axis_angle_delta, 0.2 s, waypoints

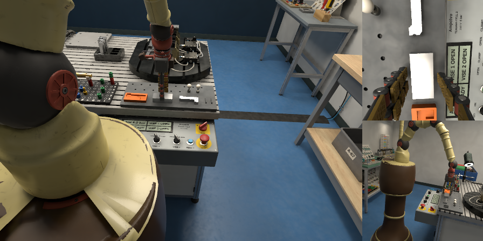R 528 -257 962, -1 0 -100, -97 23 1, 53. Base. Camera -250 -154 1505, 72 -18 -67, -21 -98 4

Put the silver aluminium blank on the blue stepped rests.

position: 0.0 0.1 -0.8; rotation: -0.46 -0.88 -0.08 0.1
base: 0.0 0.0 0.0
